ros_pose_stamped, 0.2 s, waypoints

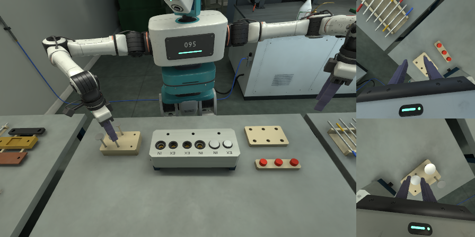R 378 -367 129, 0 0 -100, -82 -57 0, 35. L 417 445 228, 0 0 -100, 78 -63 0, 55. Base. Camera 858 -93 664, -71 1 -71, 9 99 -7
right_pose: {position: {x: 0.3778, y: -0.3665, z: 0.1286}, orientation: {x: -0.887, y: 0.462, z: -0.002, w: 0.001}}
right_gripper: {position: 0.0345}
left_pose: {position: {x: 0.4174, y: 0.4449, z: 0.2279}, orientation: {x: -0.903, y: -0.431, z: 0.000, w: 0.001}}
left_gripper: {position: 0.0554}
base: {forward: 0.0000, left: 0.0000, turn_left: 0.000}

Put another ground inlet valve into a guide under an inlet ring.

right_pose: {position: {x: 0.3778, y: -0.3665, z: 0.1396}, orientation: {x: -0.887, y: 0.462, z: -0.002, w: 0.002}}
right_gripper: {position: 0.0246}
left_pose: {position: {x: 0.4174, y: 0.4449, z: 0.2279}, orientation: {x: -0.902, y: -0.431, z: 0.000, w: 0.001}}
